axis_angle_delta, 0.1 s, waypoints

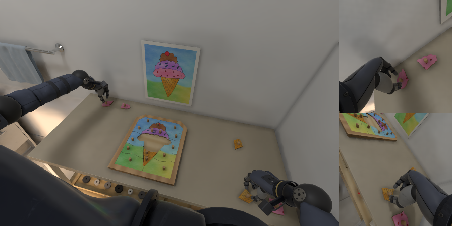R 377 -412 47, 0 -1 -100, 87 50 -1, 12, tips 15 27 124, 15 66 126, 6 43 74, -10 41 66, -21 39 59. L 709 350 48, 1 0 -100, -100 0 -1, 12, tips 15 -28 125, 15 -66 125, 6 -43 74, -10 -40 66, -21 -39 59. Base. Camera 62 -170 656, 71 16 -68, 25 -97 4

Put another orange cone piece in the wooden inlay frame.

right position: 0.0 -0.2 -1.7; rotation: 0.43 -0.59 0.68 0.3; gripper: 1.2; thumb: 0.0 -0.1 0.0; index: 0.0 0.0 0.0; middle: 0.0 0.0 0.0; little: -0.1 0.0 -0.1
left position: 0.0 0.0 0.0; rotation: 0.00 0.03 -1.00 0.6; gripper: 1.2; thumb: 0.0 0.0 0.0; index: 0.0 0.0 0.0; middle: 0.0 0.1 -0.1; ring: 0.0 0.0 -0.1; little: 0.1 0.0 -0.1
base: 0.0 0.0 0.0
